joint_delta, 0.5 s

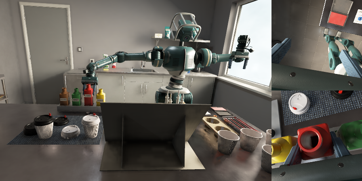R joints 112 96 -127 55 -53 52 -55, 366 -746 126, 58 0 -81, 0 -100 0, 56. L joints 14 94 20 124 114 -115 40, 279 381 342, 0 0 -100, 0 -100 0, 110. Torso joints 507. Base. Camera 1460 -499 467, -96 8 -27, 7 100 5

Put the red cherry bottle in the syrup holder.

R471469420474628448430490 L500499500500500499500500 B500500500
